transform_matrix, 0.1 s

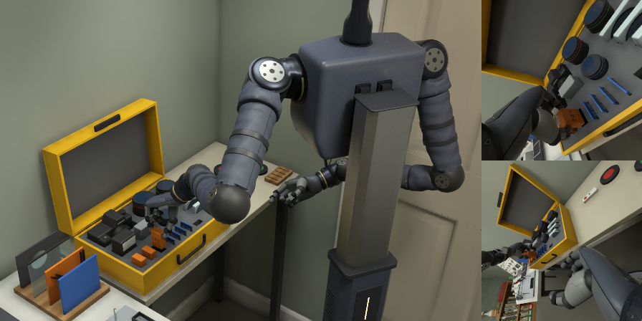R 174 112 159, -51 85 -9, 78 42 -47, 35, tips 15 12 124, 15 81 125, 7 44 74, -10 41 66, -21 39 59. L 179 486 134, -24 31 -92, -83 -55 3, 20, tips 15 -22 124, 15 -69 125, 6 -45 63, -10 -42 56, -22 -42 51. Base. Camera -1263 836 1290, 78 -32 -53, -37 -93 3
right matrix: 0.361 0.779 -0.512 0.174 0.309 0.418 0.854 0.112 0.880 -0.466 -0.090 0.159; gripper: 0.035; thumb: 0.015 0.012 0.124; index: 0.015 0.081 0.125; middle: 0.007 0.044 0.074; ring: -0.010 0.041 0.066; little: -0.021 0.039 0.059
left matrix: 0.500 -0.833 -0.237 0.179 -0.774 -0.552 0.308 0.486 -0.388 0.029 -0.921 0.134; gripper: 0.020; thumb: 0.015 -0.022 0.124; index: 0.015 -0.069 0.125; middle: 0.006 -0.045 0.063; ring: -0.010 -0.042 0.056; little: -0.022 -0.042 0.051
base: 0.000 0.000 0.000

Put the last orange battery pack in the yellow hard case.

right ring: -0.010 0.041 0.065
left matrix: 0.503 -0.831 -0.238 0.180 -0.774 -0.556 0.305 0.486 -0.385 0.031 -0.922 0.131; gripper: 0.004; thumb: 0.017 -0.054 0.113; index: 0.020 -0.037 0.113; middle: 0.006 -0.045 0.062; ring: -0.011 -0.043 0.056; little: -0.021 -0.041 0.051
